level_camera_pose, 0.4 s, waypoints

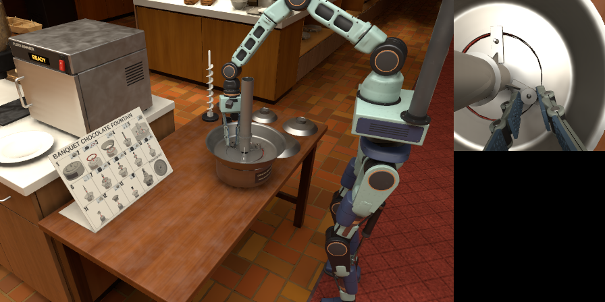R 32 783 1292, 3 97 -23, -99 0 -12, 26. Base. Camera 923, 1 54 84, 100 -1 0
R508696573503597477401500488026 B500500500

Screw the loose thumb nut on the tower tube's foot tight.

R508696573504597477401500484039
